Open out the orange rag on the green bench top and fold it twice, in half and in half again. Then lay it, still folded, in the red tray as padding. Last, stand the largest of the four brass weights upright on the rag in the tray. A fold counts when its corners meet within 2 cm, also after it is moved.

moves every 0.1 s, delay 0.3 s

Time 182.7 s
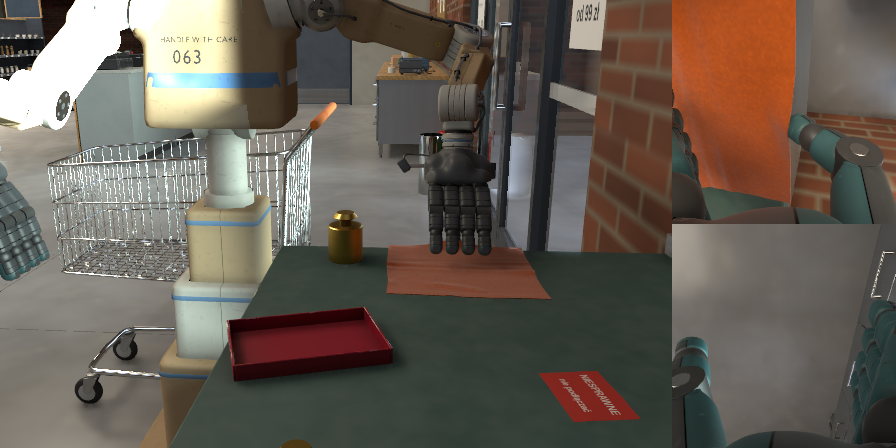C516 R357582493499600500600501490156t500404681i543593684m514593684r486593684l457593684e356531576 L560598554498598479508521597101t500515680i543388674m514388674r486388674l457388674e578509647

L499494495
L499496497
hold
hold
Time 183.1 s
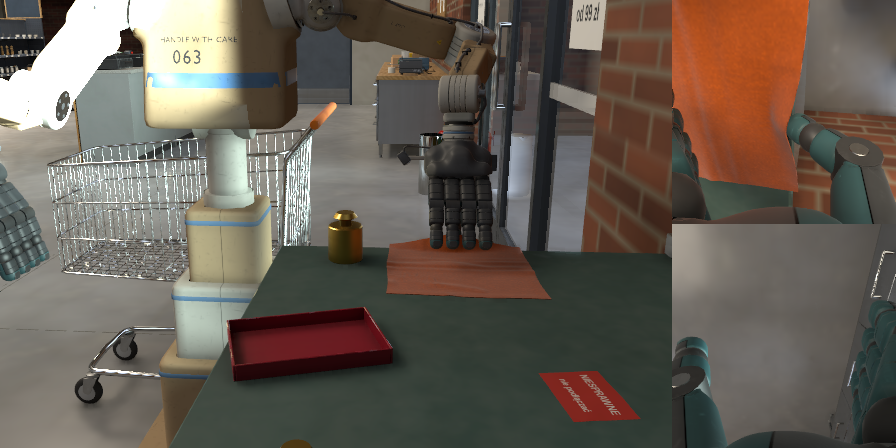C516 R357583493499600500600501490156t500404681i543593684m514593684r486593684l457593684e356531576 L560594552498598483508517598101t500515680i543388674m514388674r486388674l457388674e578509643

hold
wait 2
L501498501
hold
hold
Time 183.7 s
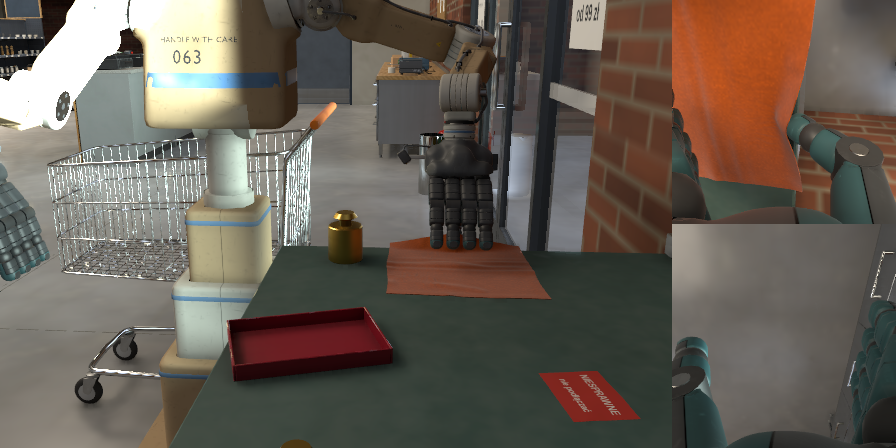C516 R357583493499600500600501490156t500404681i543593684m514593684r486593684l457593684e356531576 L559594551498599483508517598101t500515680i543388674m514388674r486388674l457388674e578511642

hold
Li500515508m500515508r500515508l500515508
Li500511506m500511506r500511506l500511506
Li500517508m500517508r500517508l500517508
Li500517507m500517507r500517507l500517507
Li500517507m500517507r500517507l500517507
